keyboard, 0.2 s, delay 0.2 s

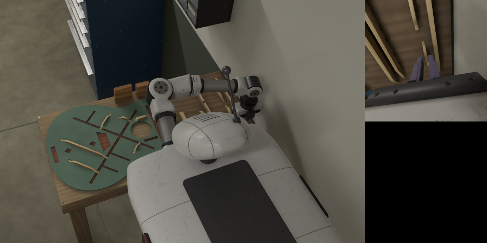R 348 1384 1097, 0 100 0, 92 0 40, 14. Base. Camera 1404, 6 78 62, 100 -7 0

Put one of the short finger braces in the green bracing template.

> f4 s1 x1
